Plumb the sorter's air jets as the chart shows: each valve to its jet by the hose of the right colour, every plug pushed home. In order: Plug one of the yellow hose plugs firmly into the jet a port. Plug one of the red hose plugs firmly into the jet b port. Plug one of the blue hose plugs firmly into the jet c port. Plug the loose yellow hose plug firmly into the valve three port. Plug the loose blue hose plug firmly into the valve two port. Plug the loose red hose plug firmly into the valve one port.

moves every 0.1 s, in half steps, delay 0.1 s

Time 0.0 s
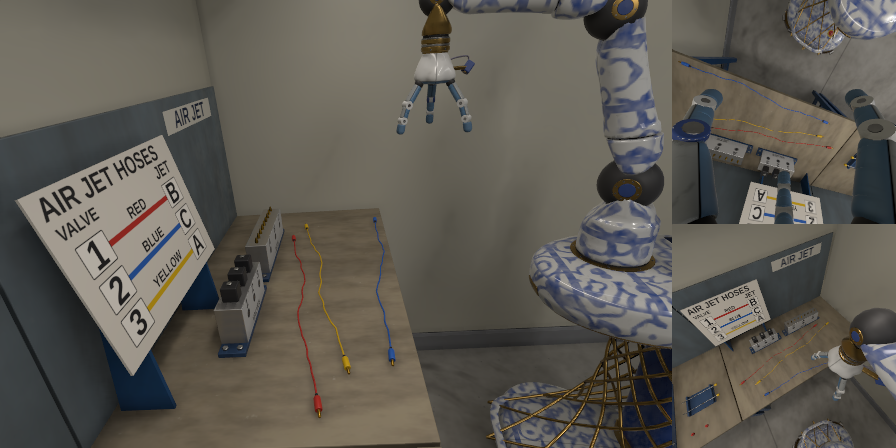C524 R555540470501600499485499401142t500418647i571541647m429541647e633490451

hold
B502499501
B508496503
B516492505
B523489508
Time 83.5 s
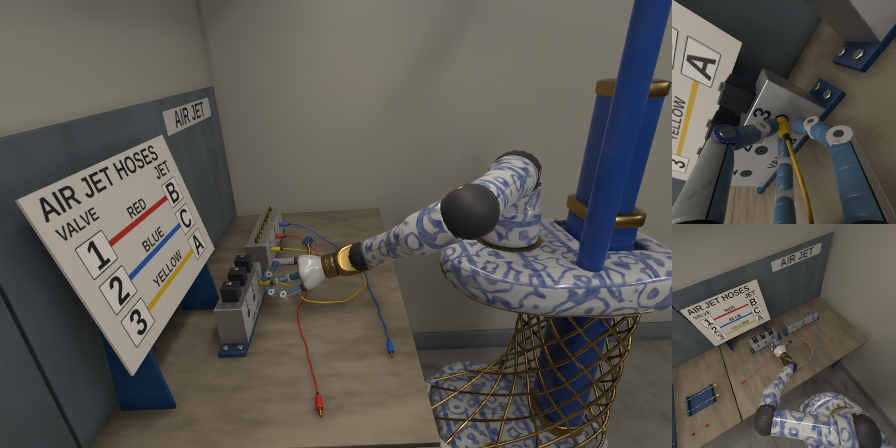C524 R453629451403526502526597500017t500484645i515510646m488509646e556565399

R506498501t500498501
R508498501m498500500
R510496500
hold
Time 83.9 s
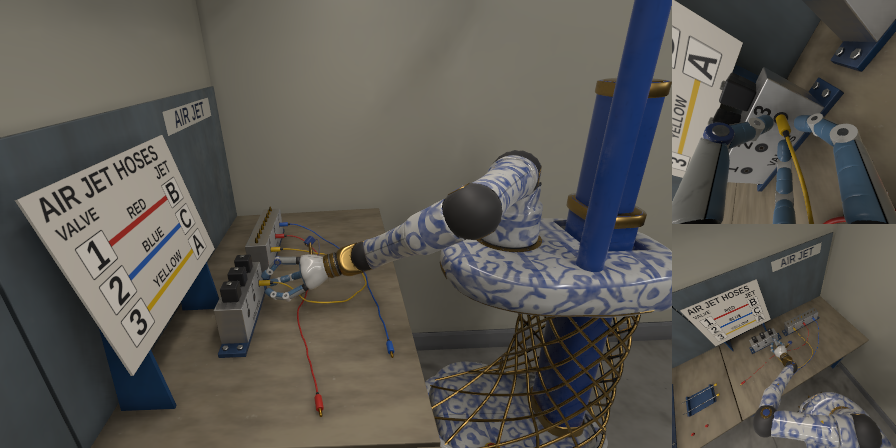C524 R454628451403526502526597500028t500478646i519511647m482511646e557565398

hold
hold
R508490501
R517482500
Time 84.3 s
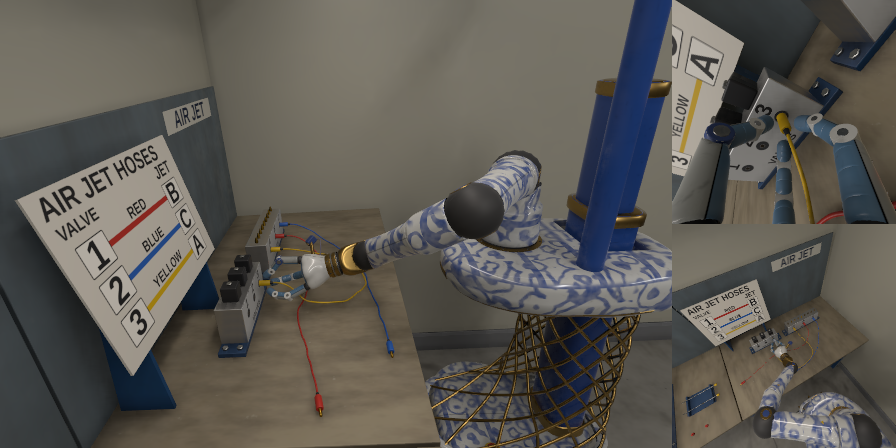C524 R455628451403526502526597500028t500478646i519511647m481511646e557564398

R529472496499496496500
R536468488501488492500
R534476482502480486500
R529490476501474482500
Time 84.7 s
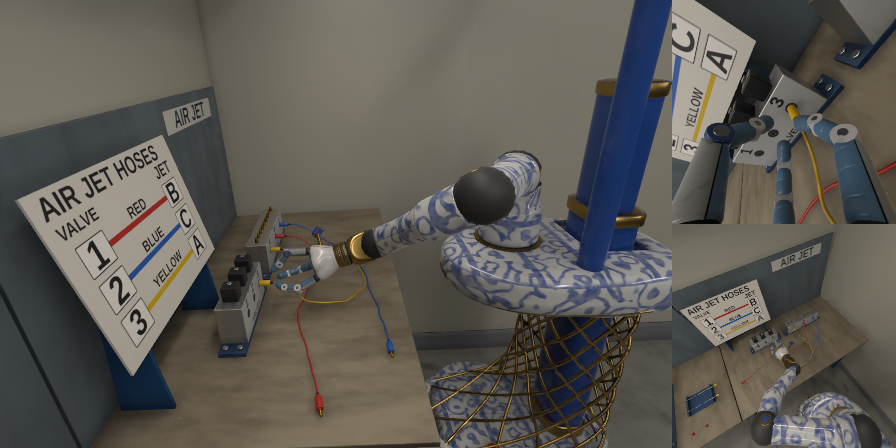C524 R463622448405532494532595503028t500478646i519511647m481511646e560555397

R528496474502470479500
R530500473503468478500t500502500i499499500m502499500
R528502471504468479500t500503499i496497498m503498499
R528504471506468481500t500508497i490494495m509495496
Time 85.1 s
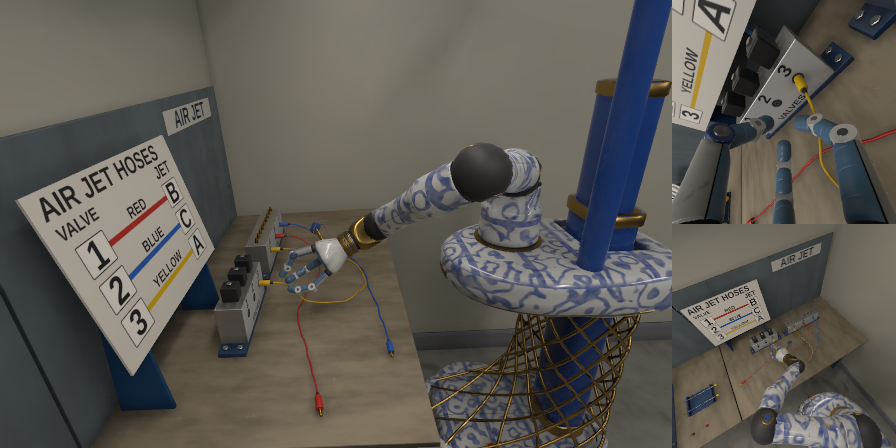C524 R469622441415546475544589513025t500480646i518510646m482510646e559547401

R528504471508468481500t500501500i498499500m501499500
R531506472508468481500t500504499i495497498m505497498
R533506470508466484500t500497502i505503503m496502503
R533508470509466486500t500497501m497502502
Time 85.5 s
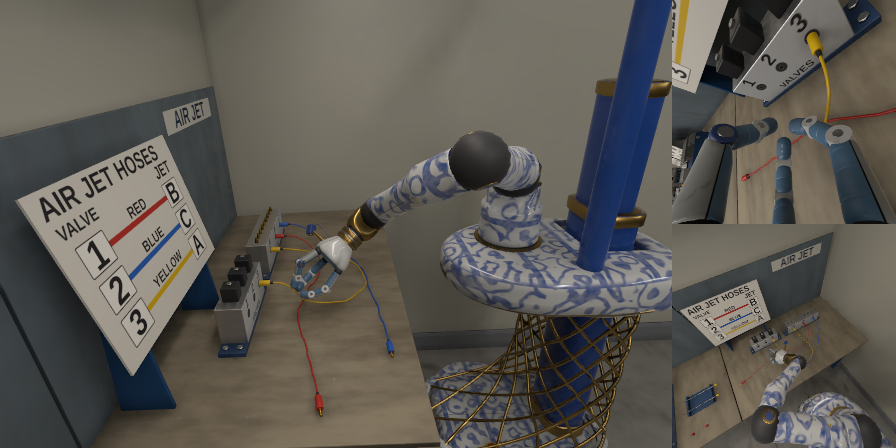C524 R475623435428557461550582528015t500484645i512507644m487508644e559544402

R534508472509466486500i505503502
R537508472508464487500
R541510474507464490500
R544510475508464491500
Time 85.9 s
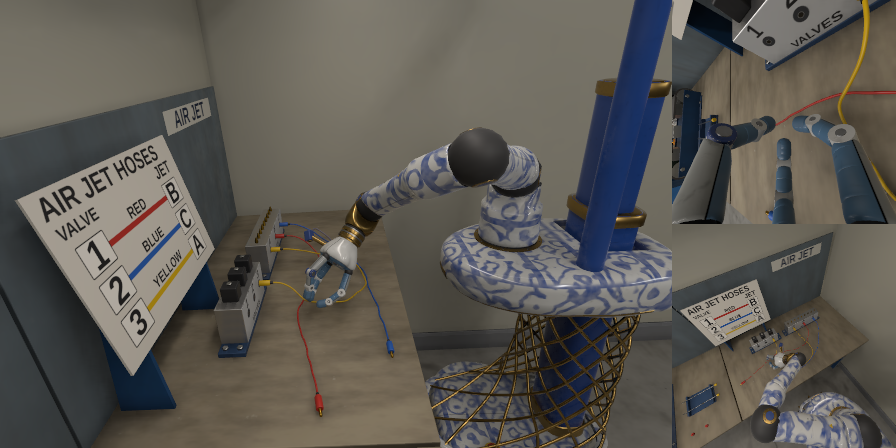C524 R485626427448567447547575547024t500480646i517510647m483510647e558543403

R546510475508464494500
R548510477506464495500
R549510478505464496500
R553510480503462498500e500516493
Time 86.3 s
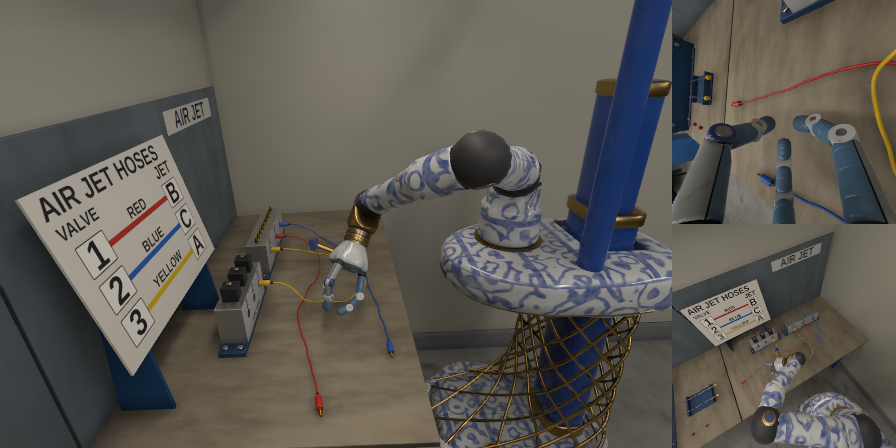C524 R494628422463571440536571561024t500480646i518510647m483510647e559544402

R555510483500462497500
R556510485500462497500
R559510485500462500500
R560510487497462500500
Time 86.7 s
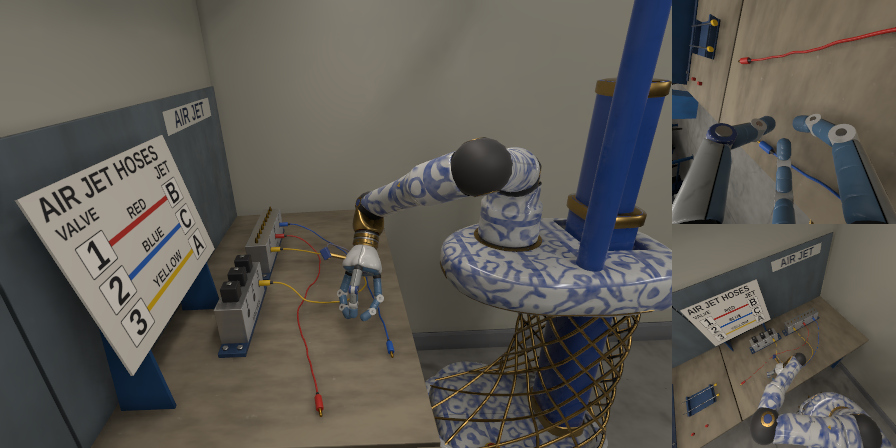C524 R509630418484572433516569570024t500480646i518510647m483510647e560547400

R557510492497464500500e494504502
R549510495499468498500e492492509
R538510497499476498500e493494508
R523510498499486498500
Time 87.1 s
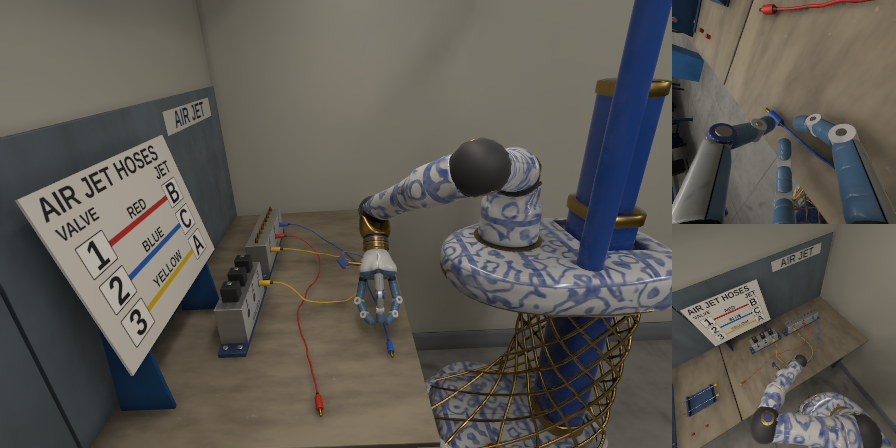C524 R519632416498571430501570571024t500480646i518510647m483510647e559546401

R510506500499494498500
hold
hold
hold
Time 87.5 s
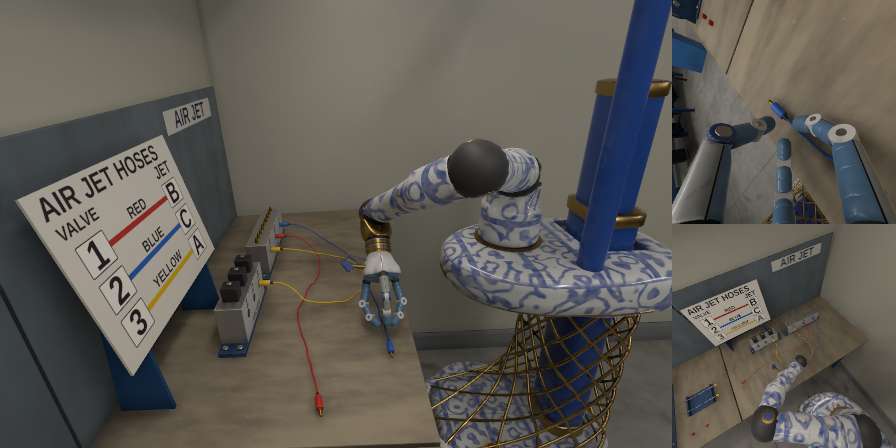C524 R522633416502571429499571571024t500480646i518510647m483510647e558547401

hold
R500502487
R502506473500498500500
R504518459
R505528456
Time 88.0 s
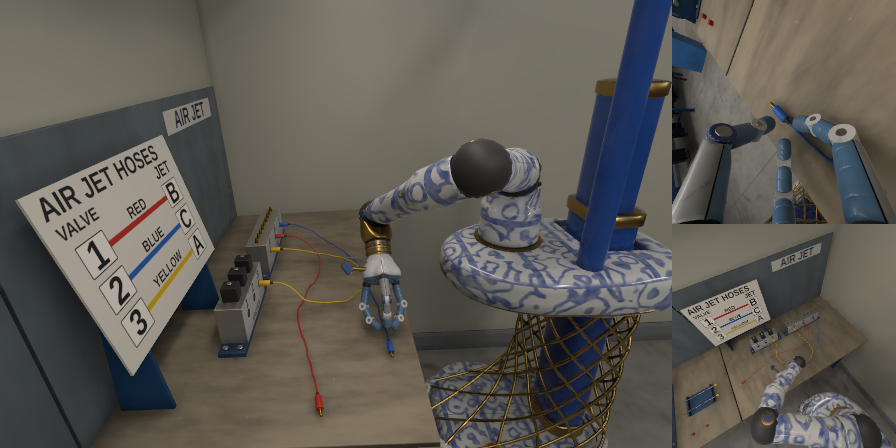C524 R522635412503571429498571571024t500480646i518510647m483510647e561547399

R503530470
R502528486
R499522496e498522494
R500522497
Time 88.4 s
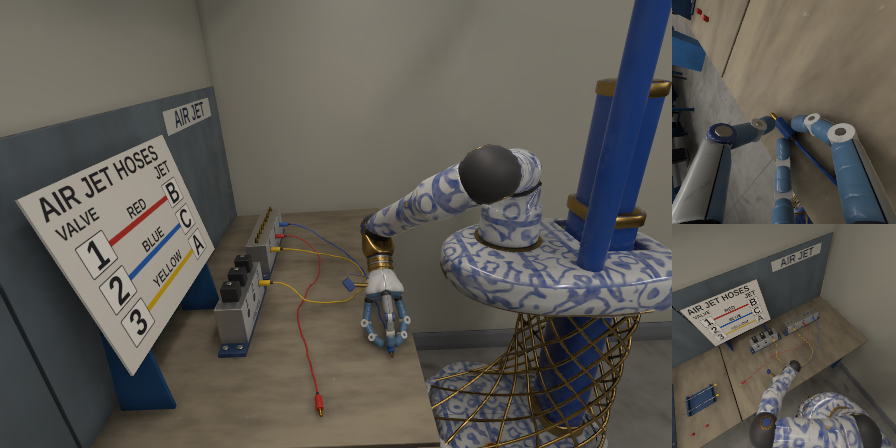C524 R522640407502571429498571571021t500480646i517507645m484506645e562549398

Rm498506502
Ri503507503m496507503
Ri504509504m496510504
Ri504511505m495511505
R502514493i505512505m495513505
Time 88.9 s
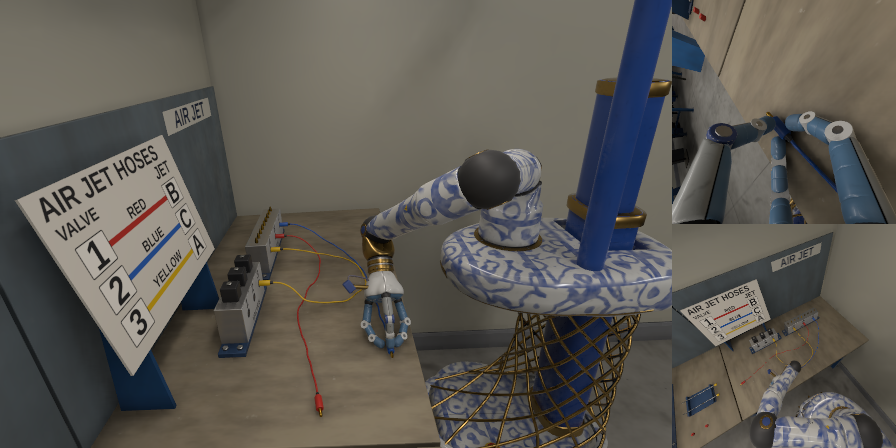C524 R522641407502570429498571570019t500480646i516502644m484501644e562551398

R502516493i505514505m494514505
R501520492t500502500i500512504m500512504
Rt500504500i497507503m502508503
R501520492t500504500i497507503m503507503
Rt500499500i496507503m503507503
Ri496507503m498510503
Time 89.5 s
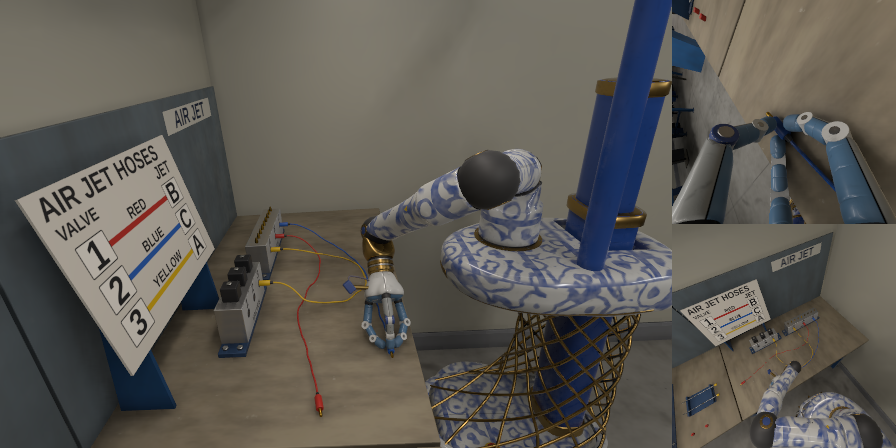C524 R522641407502570429498571570015t500481647i514499644m486499643e561551398

Rt500502499i499508502m500509502
Rt500507498i496507500m505507501
Rt500508497i494506499m507506500
Rt500507498
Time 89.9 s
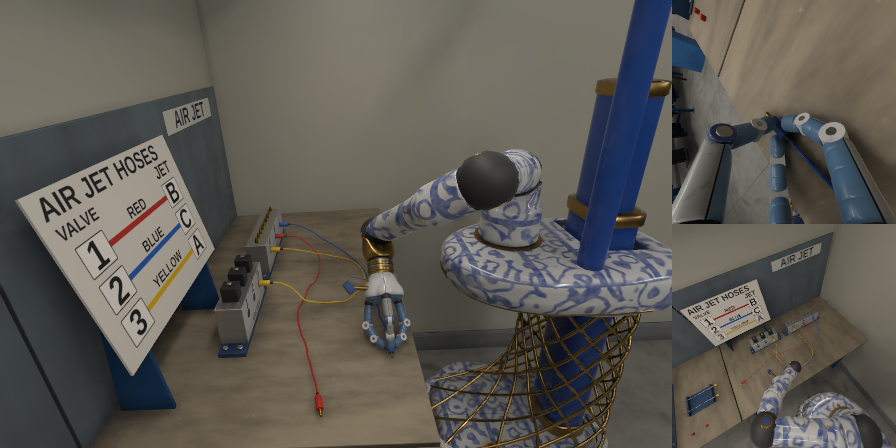C524 R522642407502570429498571570015t500481646i513498644m486499643e561551398

hold
Rm505506500
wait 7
R501514494
R502506496
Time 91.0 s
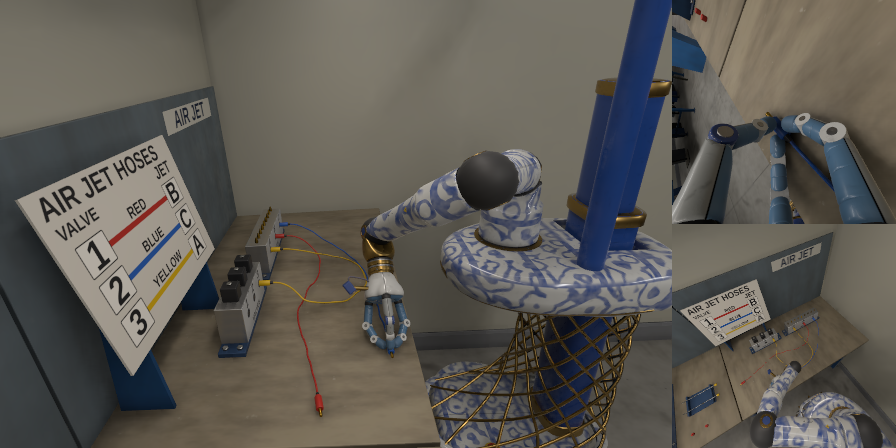C524 R522641407502570428498572570014t500481646i512499643m487499643e561551398

R499494496
R493480498500504500500
R483466500496512501500t500504498i493500497m508500497
R467466502491522502500t500503498i492499496m508499497
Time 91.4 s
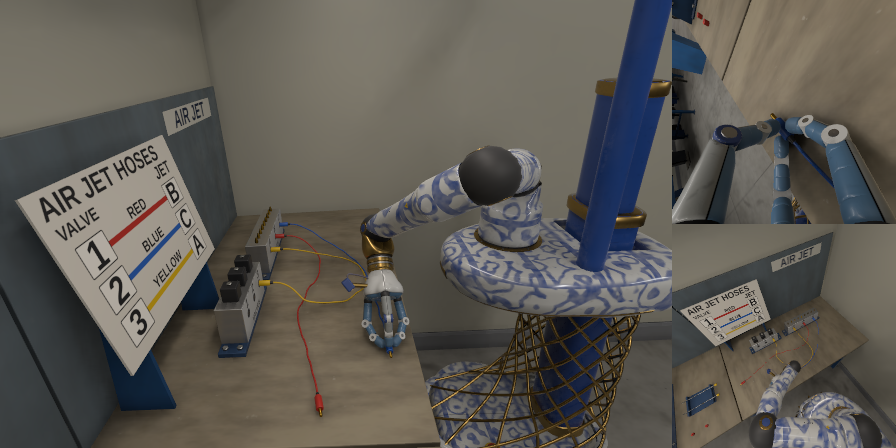C524 R521638406500570428500572570011t500487645i512504645m487504645e562549398

R454476505487530500500t500503498i491498495m509498496
R450484507486532501500t500503499i490498495m510498496e479490518
R450486510485534504500e482492516
R450488510488534504500e487492512
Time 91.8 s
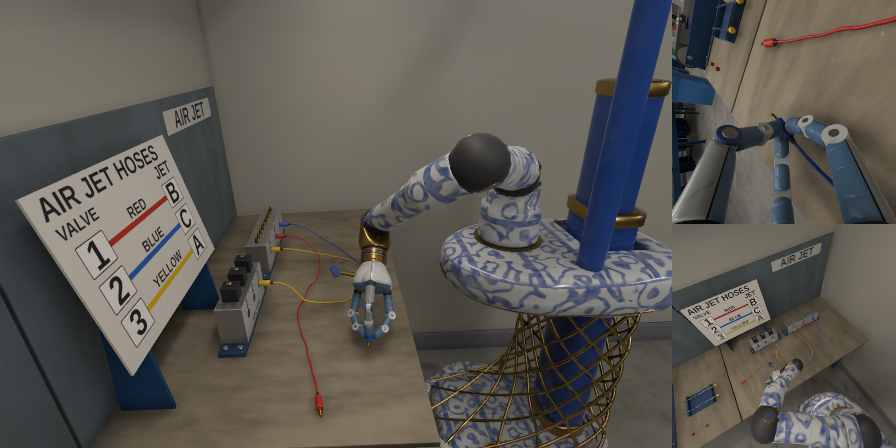C524 R511633407483563424514578561008t500490643i512503645m487504645e559544402

R451490512488534504500e490492510
R452490513489536506500
R452492516491536504500
R453492518494536505500
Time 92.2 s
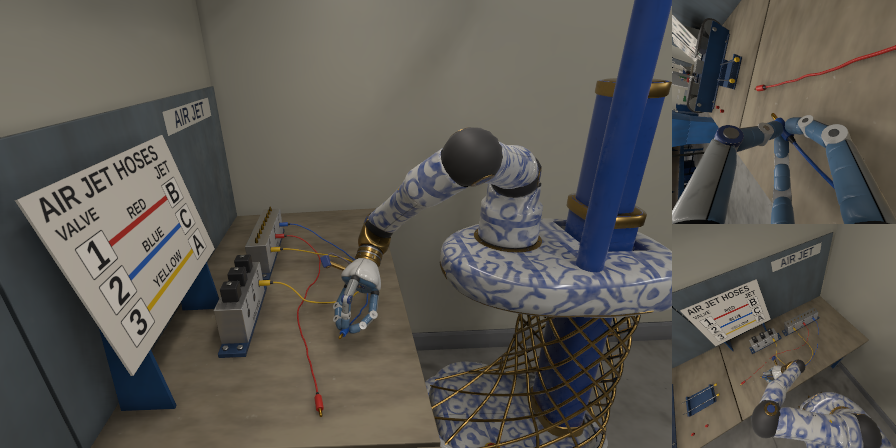C524 R498630411459555427527584547008t500490643i512503645m487504645e556542405

R454494519495536504500
R457492520497538502500
R458492521498538504500m511498495
R460492523500538503500
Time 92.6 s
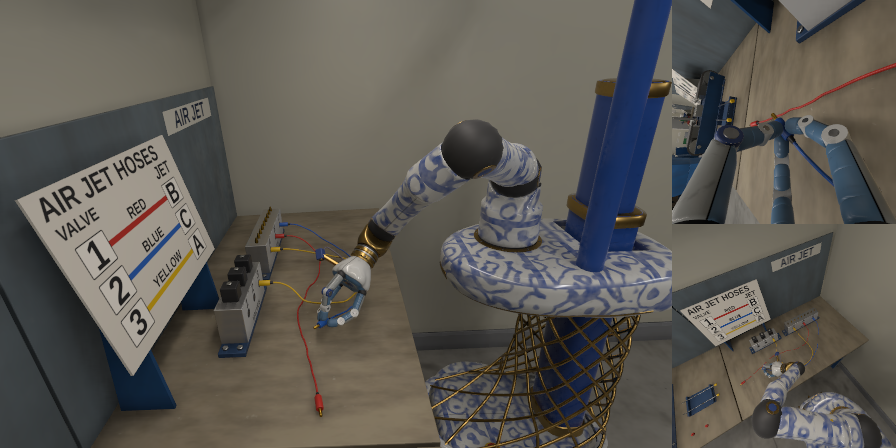C524 R488629415441552438536586537008t500490643i512503645m487504645e557540406

R458492524502538499500
R461490524503536498500
R462490526505536496500
R462490526504538495500
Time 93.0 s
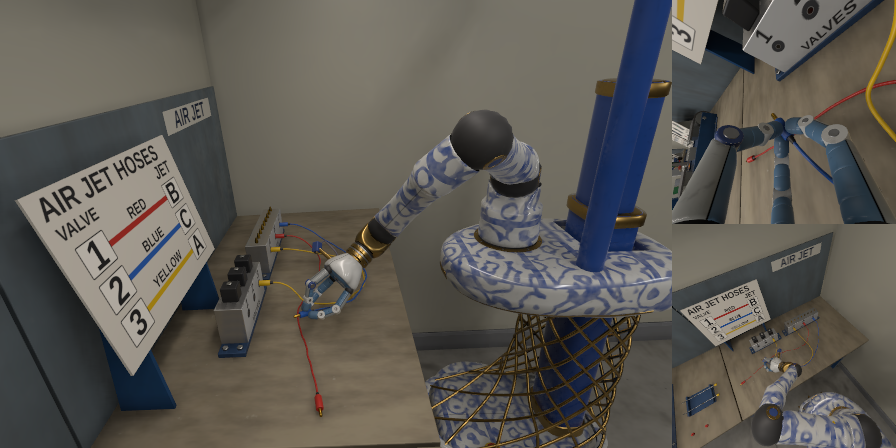C524 R479627421427553456546585527008t500490643i512503645m487504645e560536405

R463490528505538494500
R462490529506536491500
R462490529506536491500
R463490530504536489500
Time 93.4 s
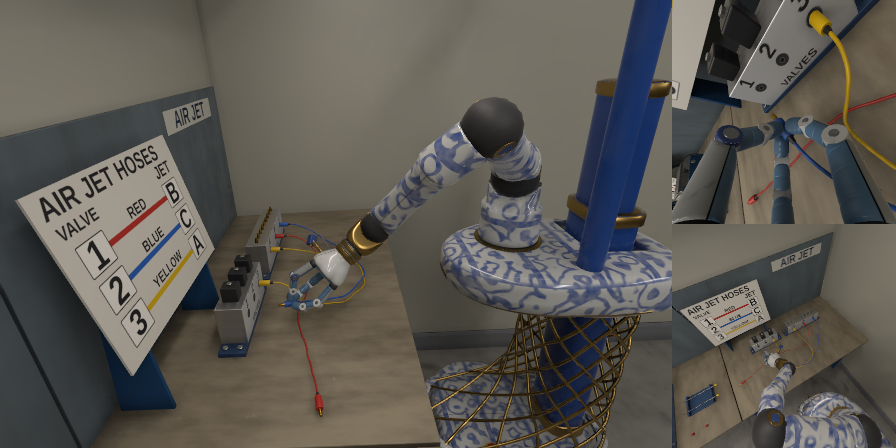C524 R470626428422558479557581515008t500490643i512503645m487504645e564531406

R464492529502534489500
R462496526503530490500
R464500519504524492500
R473506510502514496500
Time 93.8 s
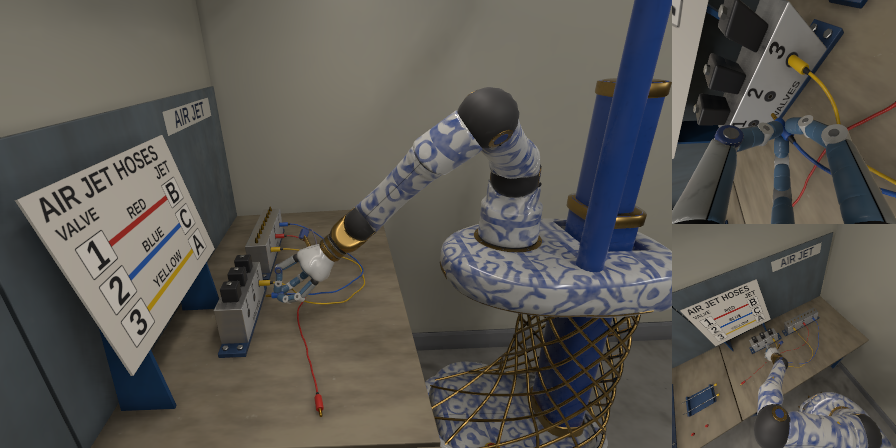C524 R462625436424565500565576500008t500490643i512503645m487504645e562528409

R481508504
R488506501
R497502500500500500500
hold
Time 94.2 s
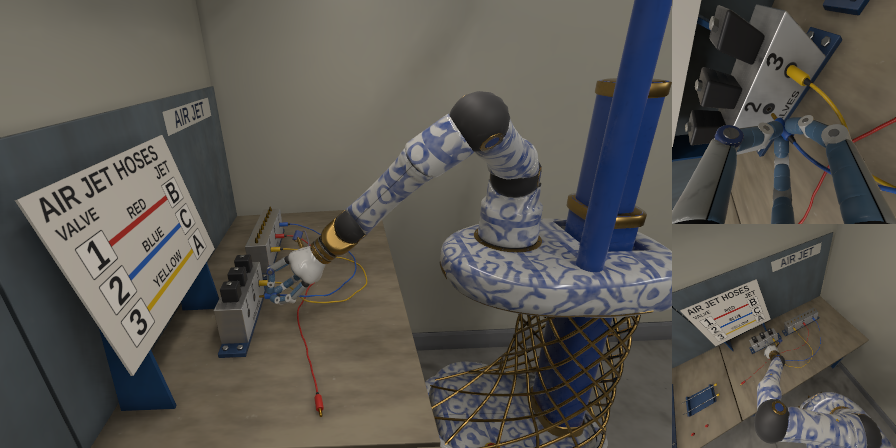C524 R459626436424565501565576499008t500490643i512503645m487504645e560529410

hold
hold
R494500499t500503498i488498494m513497494
R490500500500500497500i487497494
R490502500
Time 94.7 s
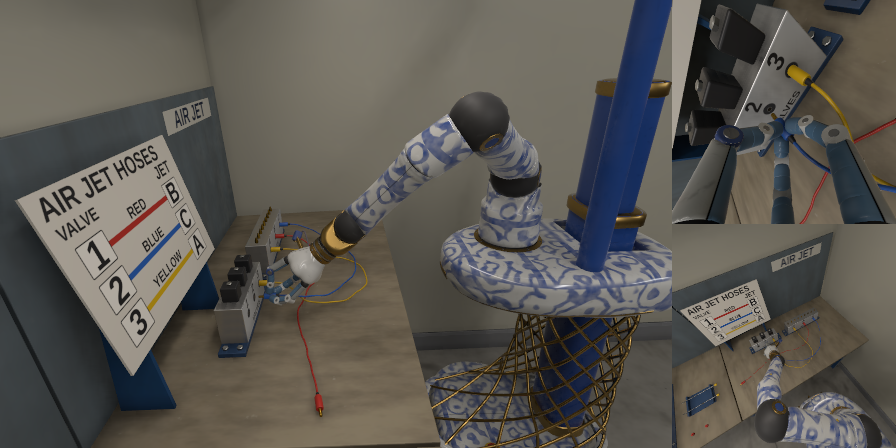C524 R458627436425566501566575499008t500491643i512503645m487504645e560529410

R490500500m513497494
R492500499
R493500500
R494498502
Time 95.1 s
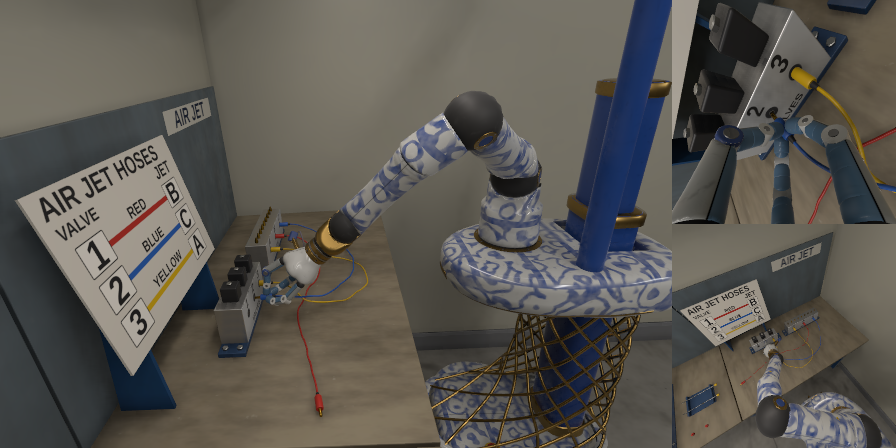C524 R456627436425566501566575499007t500491642i512503645m487504645e558529412

R496498501i486497493
R497500500
Rt500501500m514497494
hold
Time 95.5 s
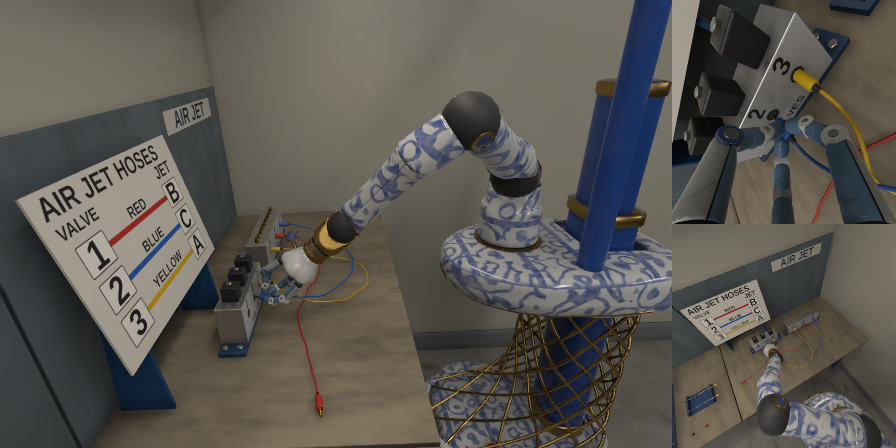C524 R455627436425566501566575499007t500491642i511503645m487504645e557529412

hold
R496498501t500503498i484496491m516496491
R491498502i483496491m517496491
R490500500
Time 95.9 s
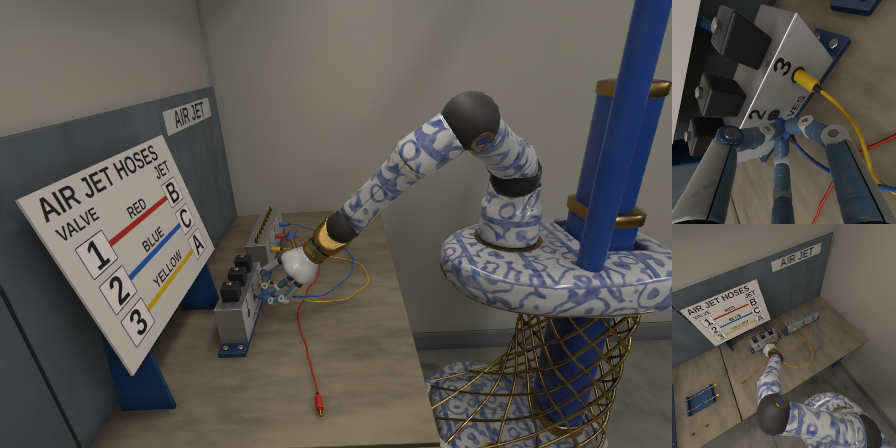C524 R455627436425566501566575499006t500492642i511503645m488504645e557529413

R487500500t500502499
R486498501
R486498501t500501500m517495491
hold
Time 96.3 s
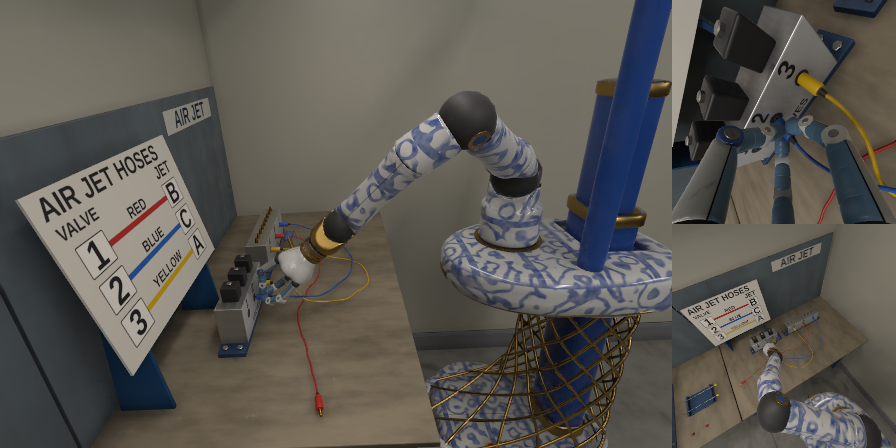C524 R453626436425567502567575499005t500493641i511504645m488505645e556529413

hold
hold
R497504500499500506500i491498496m509497496
R504506499498500511500i499500500m501500500
R506506498498500521500t500499500i501501500m499501500
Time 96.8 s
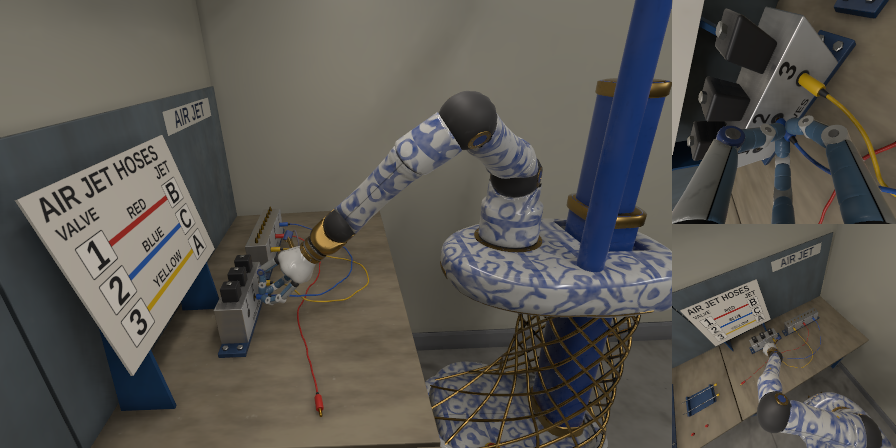C524 R454626436425566501566575499006t500493642i512504645m488505645e556530412

R507506500500500533500t500498500i501501500m499501500
R507504500502500539500t500497500i501501499m499501499
R507506500500500540500t500497500i501502500m498502500
R506512498500500540500t500492502i505505500m495504500
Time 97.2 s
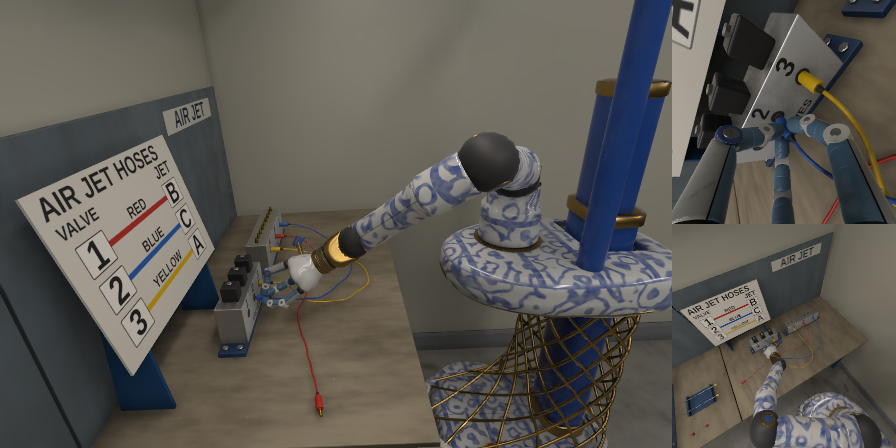C524 R455627436411546501546589499011t500490642i514505645m486506645e565553395

R503514498500500537500t500491503i506507501m496504501
R502508499501500524500t500491503i504505501m497504501
Rt500494503
Rm499502501
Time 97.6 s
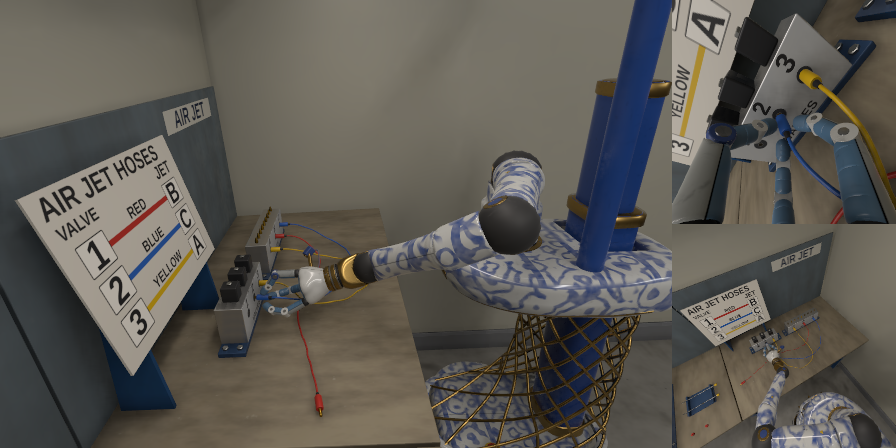C524 R455628436404526501526596500026t500480645i519511646m482510646e569570391

Rt500498501m499501501
Rt500502501i498500501m501499501
R500502503t500504500i497498500m504498500
Rt500505500i496498500m505497500
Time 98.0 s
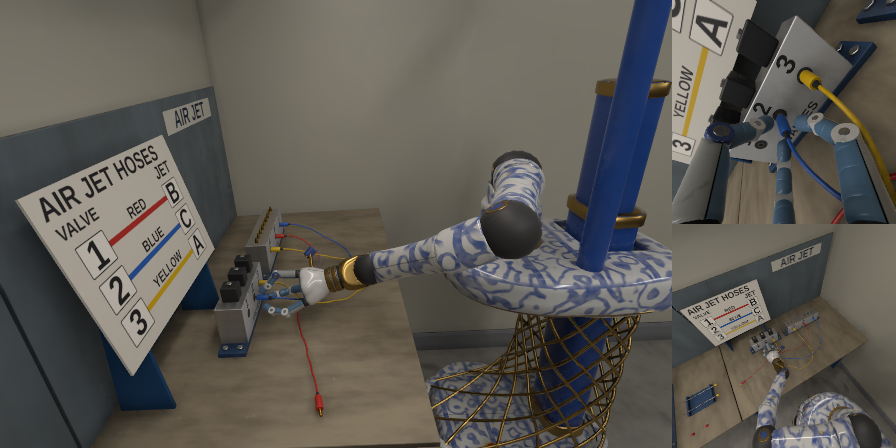C524 R455629436403526501526597500028t500478647i519511646m481511647e570570391

Rt500506500i496497500m505497500
Rt500505500i496498500m504497500
R498500501t500505500i496498500m505497500
Rt500500499i496498500m505497500
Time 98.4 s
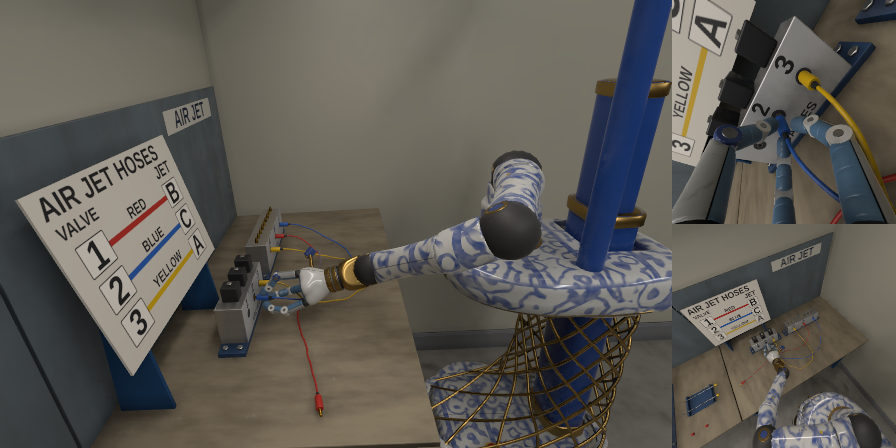C524 R455629436403526501526597500015t500485647i514508647m487507647e569571391

Ri496498500m505497500
R497498500t500507497i493496496m508496496
R493496500t500519491i479488486m521488485
R490496500t500529483i468482473m532482471
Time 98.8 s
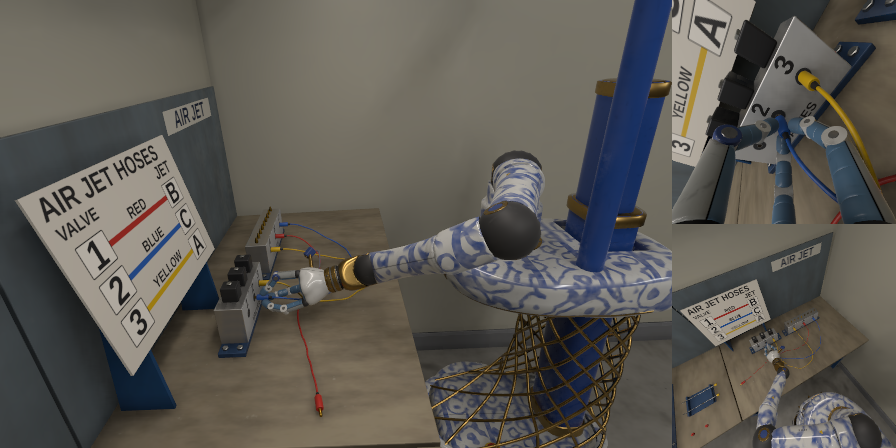C524 R455629436403526502526597500011t500485646i512507647m490506648e569571391

R484498499t500530480i466480468m534480466
R478500501m533480467
R476500501
R473500500m533479468
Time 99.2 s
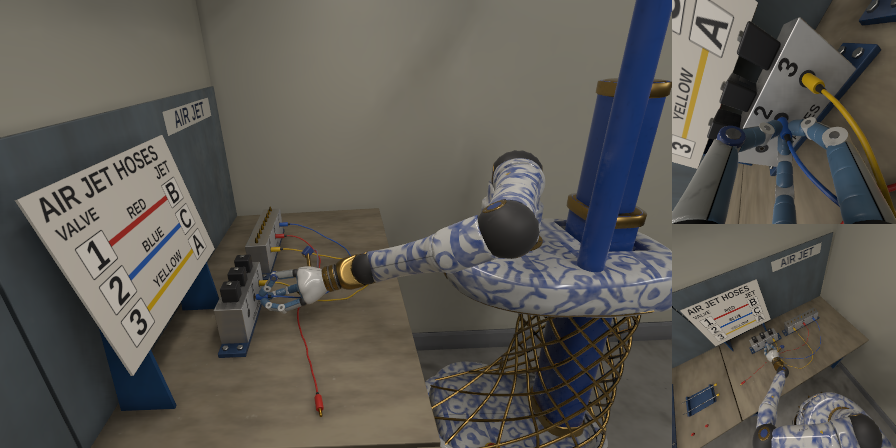C524 R453628436403526502526597500007t500490645i510509645m492507646e568570391

hold
hold
R489502498t500521487i474482479m527483478
R494502499t500507496i490493494m510494494
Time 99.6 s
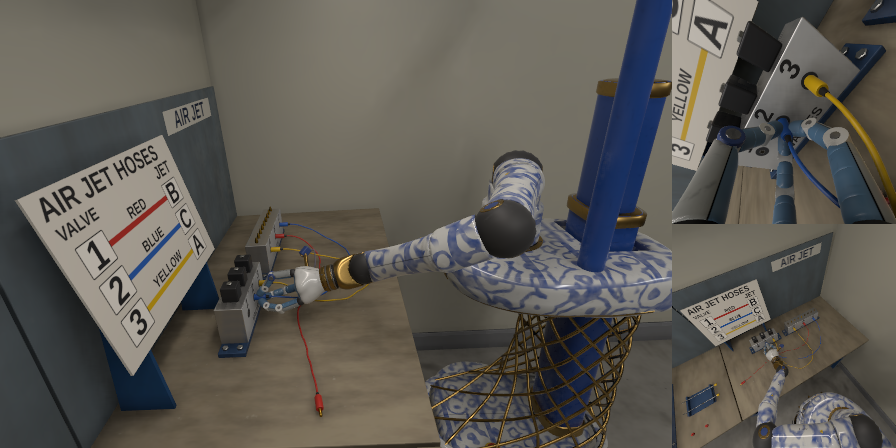C524 R452628436403526502526597500007t500490644i510509645m492507645e567570392

R497504500t500499500i499500500m500500501
R500504500t500499500i500501500m499500500
R502504499t500499500i501501500m499501500
R503502500t500499499i501501499m499501499
